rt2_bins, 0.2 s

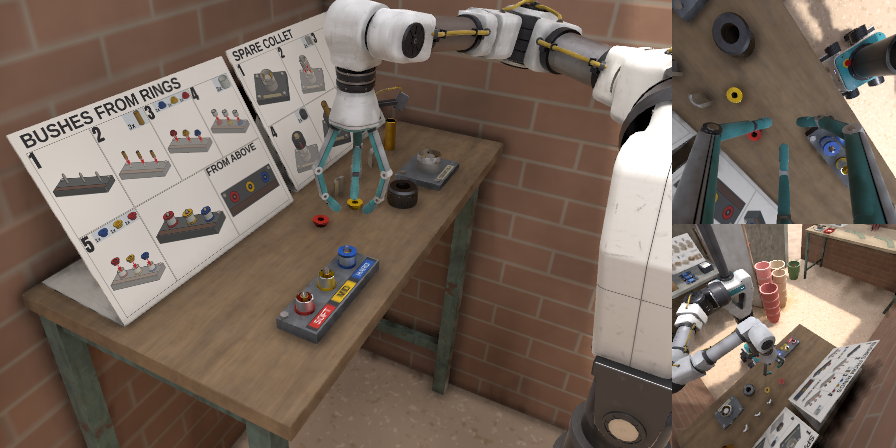R 496 -86 75, 0 1 -100, -49 87 1, 43, tips 0 -28 199, 24 14 199, -24 14 199. Base. Camera 16 610 573, 50 -68 -54, -80 -60 0

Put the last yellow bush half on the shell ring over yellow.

0 141 106 127 127 128 123 191 128 128 128 128 128 128 128 128 128 128 128 128
